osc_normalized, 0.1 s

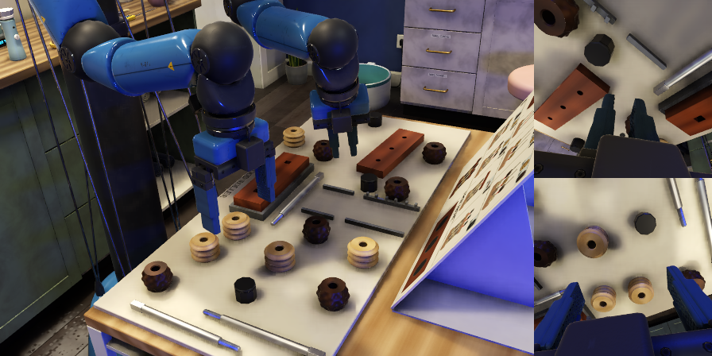R 614 -196 121, 0 0 -100, 0 -100 0, 94. L 563 99 78, -13 28 -95, -73 -67 -10, 20. Base. Camera 1149 -620 559, -64 58 -50, 70 71 -7

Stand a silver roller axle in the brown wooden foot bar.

[0.000, 0.000, 0.000, 0.000, 0.000, 0.000, -1.00, -0.022, -0.044, -0.015, 0.026, 0.041, -0.105, 0.57, 0.000, 0.000, 0.000]
